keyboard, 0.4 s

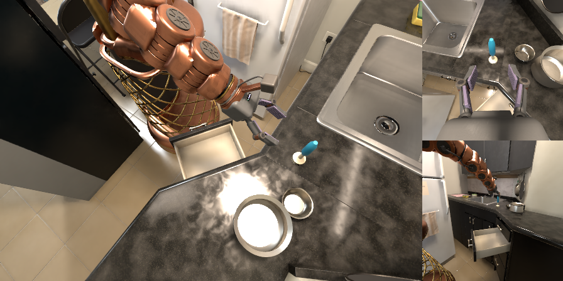R 122 420 213, 75 59 -29, -37 1 -93, 63. Camera 1466, -6 91 40, 100 6 0

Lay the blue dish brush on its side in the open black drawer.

> d25 f15 s8 k2 q1 l4
